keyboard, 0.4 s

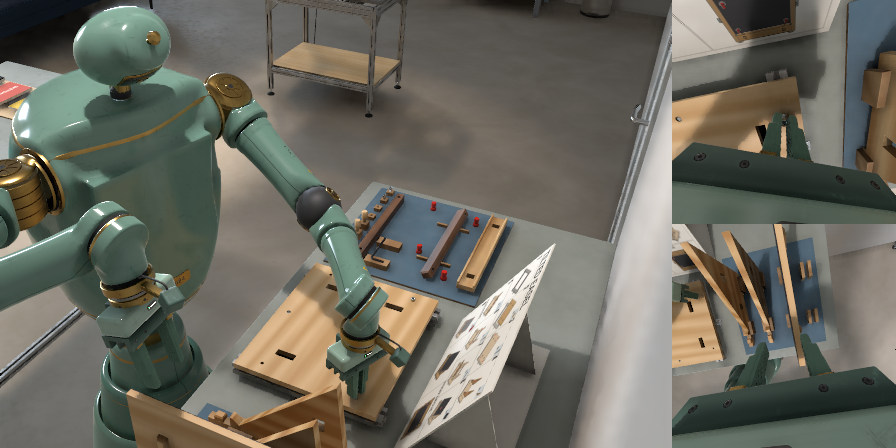R -224 723 696, 23 97 -12, -40 -2 -92, 45. L 60 977 893, 0 100 0, -76 0 -65, 9. Base. Camera 1037, 1 56 83, 100 -2 0

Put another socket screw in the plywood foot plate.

L> f5 x3
